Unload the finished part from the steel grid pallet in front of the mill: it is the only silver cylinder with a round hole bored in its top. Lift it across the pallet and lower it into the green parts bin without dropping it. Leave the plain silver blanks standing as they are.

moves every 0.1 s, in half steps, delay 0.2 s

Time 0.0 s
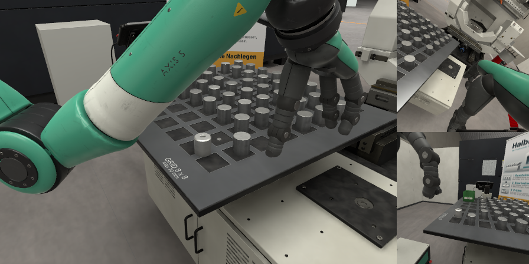C528 R543551340500600500585500552119t521487652i530630654m506630655

hold
R495502510
R489508525
R477514545
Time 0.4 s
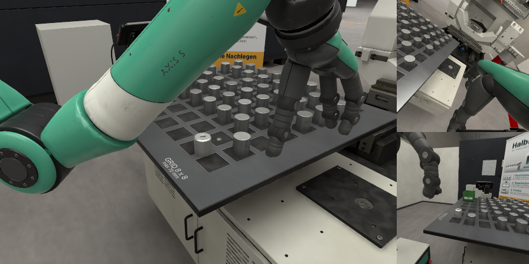C528 R542551341500600500585500552119t521487652i530630654m506630655

R466518565500498500500
R458524580500496500500t500501500i500499500
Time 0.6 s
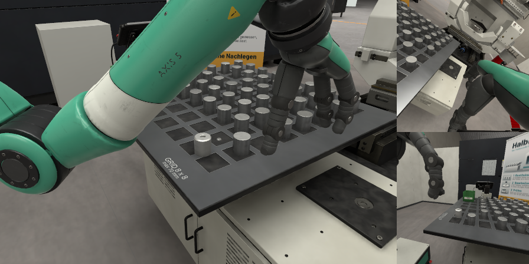C528 R541552344500600500585500552119t521487652i530630654m506630655

R454528586500494500500t500508502i500495501m500497500
R453528589500494500500t500502501i500498501
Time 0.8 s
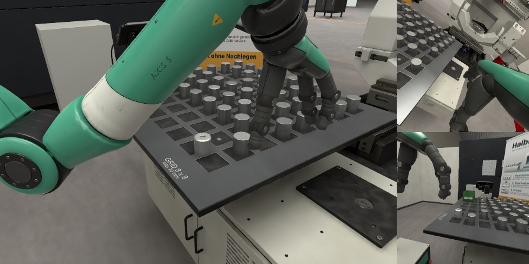C528 R537554352500600500585500553119t521487652i530630654m506630655

R451530591501494502500t500505501i500495501m500495500
R453530590501494502500t500505500i500494500m500495500
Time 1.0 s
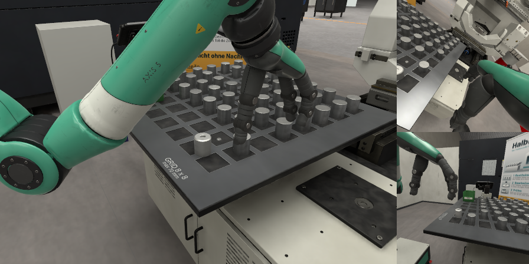C528 R531557362501600500584500555116t521491653i530626654m506629654

R455532588500492500500i500495500m500495500
R456532585500492500500t500504500i500497500m500495500
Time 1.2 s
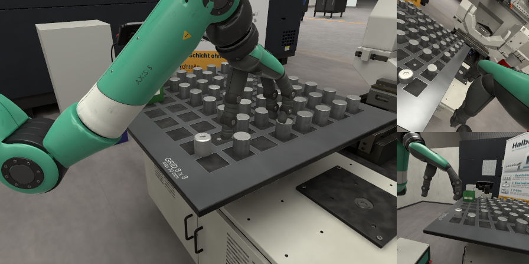C528 R526561372500600500582500557112t521492653i530624655m506626654

R454530586501494502500t500504500i500496500m500495500
R455528588501494502500t500505500m500495500
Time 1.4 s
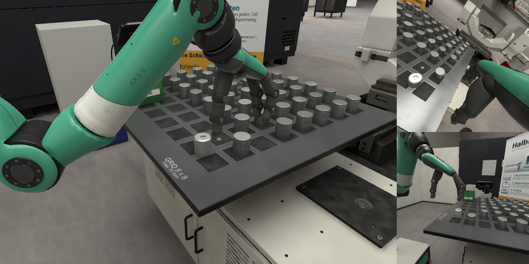C528 R521565382500600499581500559105t522496653i530620655m506623654

R453530589500494500500i500496500m500495500
R452530587502494499500t500504500i500496500m500495500
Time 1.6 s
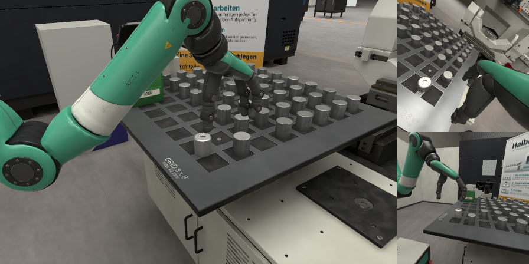C528 R516568391500600499579500561100t522499653i530617655m506619654

R449530585t500504500i500496500m500495500
R455538575501498502500t500504500i500496500m500495500
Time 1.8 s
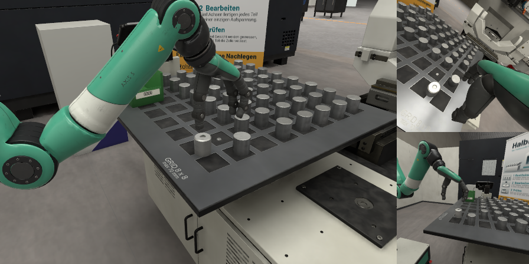C528 R511571401500600499578500563094t522501653i530615655m506616654

R462548565t500504500i500496500m500495500
R476550543t500506500m500498500
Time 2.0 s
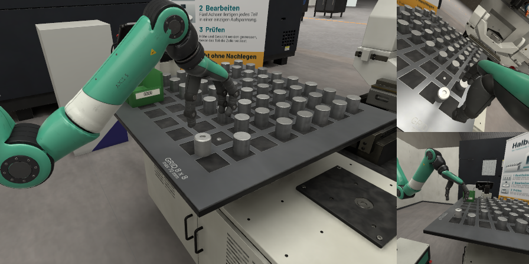C528 R505575411500600500577500563089t522504653i530613655m506613654

R488542523t500513500i500492500m500496500
R498526507t500501500i500499500m500499500
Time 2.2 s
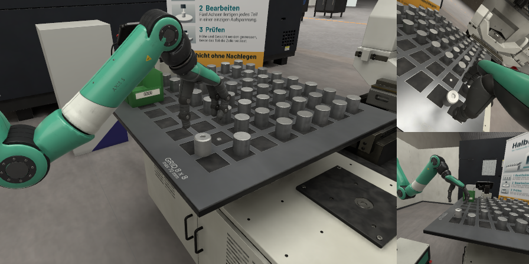C528 R502580417499600499577501564084t522506653i530610655m506610654

R500510500t500496500i500501500
hold
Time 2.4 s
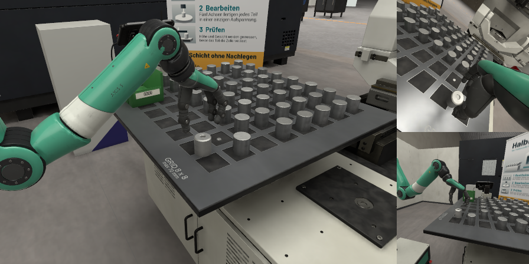C528 R501585419499600499577501564074t522513653i530606655m506609654

hold
R500502500
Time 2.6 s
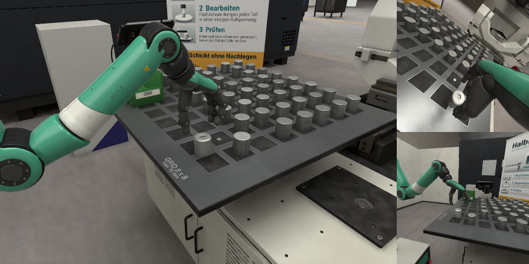C528 R501585419499600500577501564079t522509653i530608655m506609654

R500516500
R501534502t500502500i500498500m500497500
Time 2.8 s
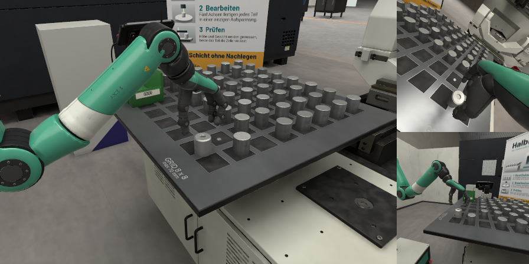C528 R501585419500600500577500564081t522507653i530609655m506609654

R501550502t500504500i500496500m500495500
R500556500t500504500m500495500
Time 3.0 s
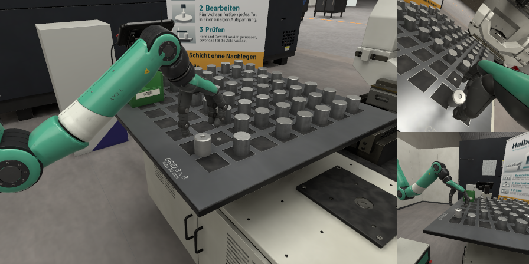C528 R501588419499600500577501564081t522507653i530609655m506609654

R500550500t500504500i500496500m500495500
R500534500t500504500i500496500
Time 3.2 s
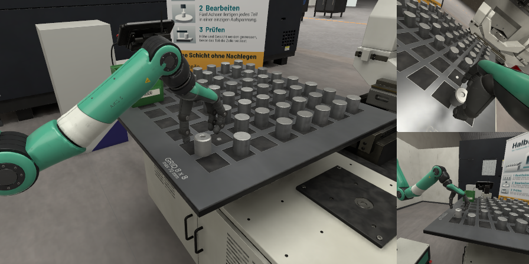C528 R501594419499600500577501564076t522510653i530606655m506605654

R500516500t500504500
R500504500t500505500i500497500m500498500
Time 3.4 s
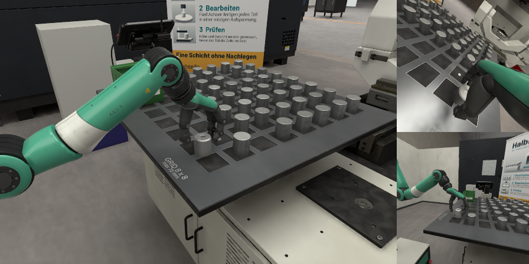C528 R501599419499600500577501564071t522512653i530604655m506603654

Rt500501500i500499500m500499500
Rt500503500i500497500m500498500
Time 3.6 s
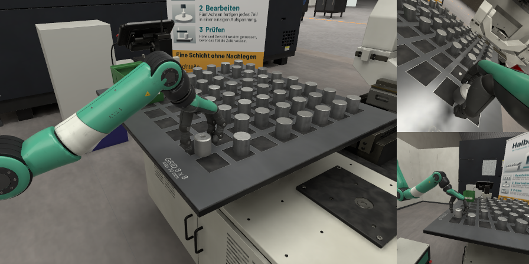C528 R501600419499600500577501564067t522514653i530602655m506602654

Rt500501500m500497500
Rt500504500i500495500m500495500
Rt499504500i500495500m500495500
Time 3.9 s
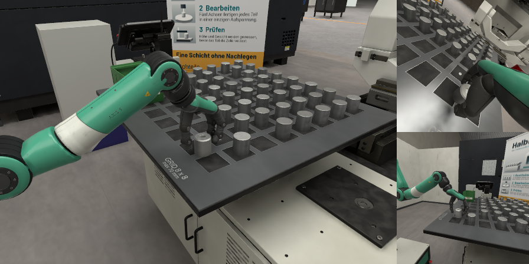C528 R501600419499600500577501564063t522516653i530600655m506600655

Rt499504500i500495500m500495500
Rt500504500i500494500m500495500
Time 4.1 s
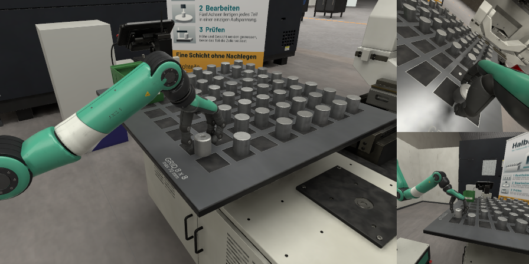C528 R501600419500600500577501564059t522518653i529597655m506597655

Rt500504500i500494500m499500500
Rt500504500i500494500m500501500
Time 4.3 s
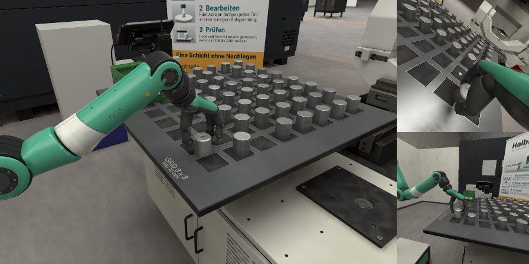C528 R501600419500600500577501564053t521520653i529594655m506594655

R500500500t500504500i500499500
Rt500505500
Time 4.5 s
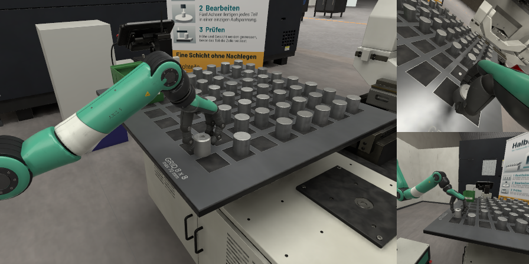C528 R501600419500600500577501564049t521523653i529591655m506593655

Rt500504499i500495499m500498499
Rt501515497i500487498m500494499
Rt502526493i500480495m500491497
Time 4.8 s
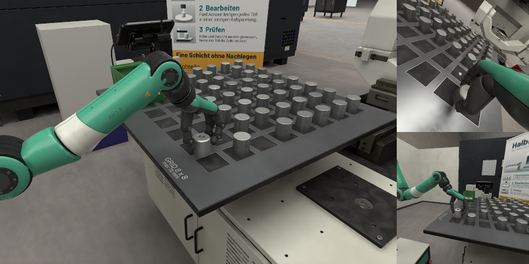C528 R501600419499600500577501564047t521525654i529590655m506595655

Rt503529492i500479494m500491498
Rt503530492i500478494m500491498
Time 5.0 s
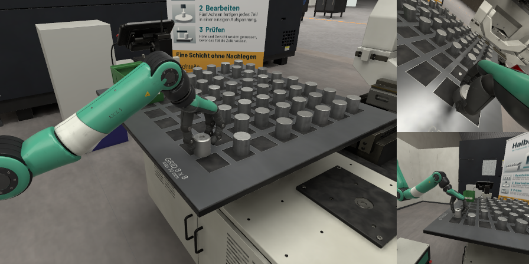C528 R501600419500600500577501564044t521526653i530588655m506592654

Ri499478494
hold
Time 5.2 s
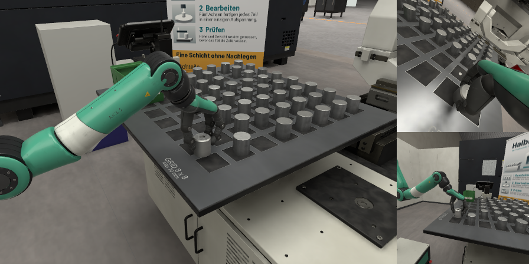C528 R501600419500600500577501564041t521527653i530588655m506590653

hold
R500486500
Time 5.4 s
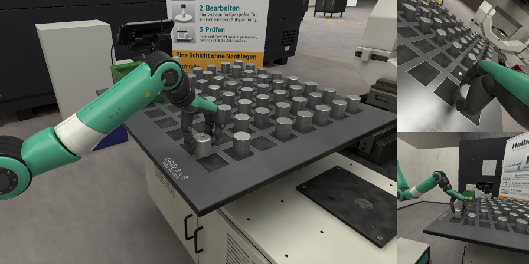C528 R501600419500600500577500564041t521528653i531587655m506590654

R501470502
R499446504
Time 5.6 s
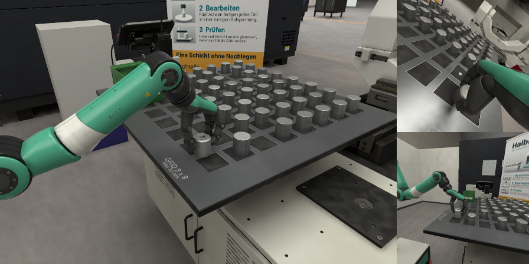C528 R501600419500600500577500564041t521527653i530587655m505590654

R494428508
R489426518
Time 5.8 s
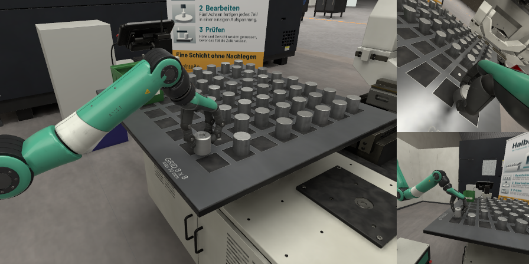C528 R501597419500600500577500564041t521527653i530587655m505590654

R485436526
R486452523
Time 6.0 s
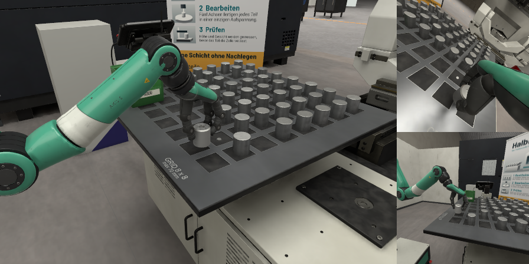C528 R501590420500600500577500564041t521527653i530587655m505590654

R490470516
R496484508
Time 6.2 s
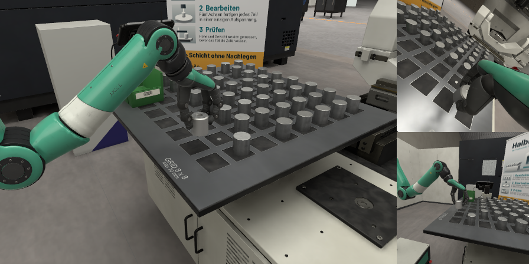C528 R499583423500600500577500564041t521527653i530587655m505590654

hold
hold
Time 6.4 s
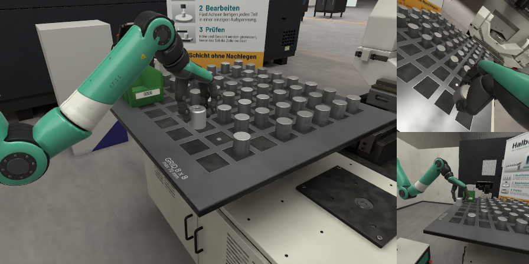C528 R498579424500600500577500564041t521527653i530587655m505590654

hold
R490494516
